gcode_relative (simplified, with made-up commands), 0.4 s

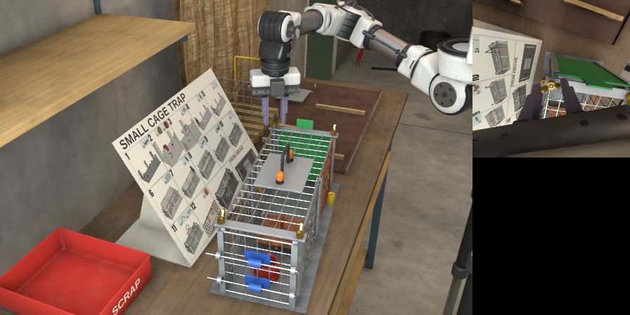R 634 191 180, 0 0 -100, -87 -49 0, 31. Base. Camera 258 1240 732, 36 -78 -51, -91 -40 -2

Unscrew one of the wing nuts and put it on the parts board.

G91 G1 X0.0 Y0.0 Z0.0 A0.1 B-0.2 C44.0 S0.0
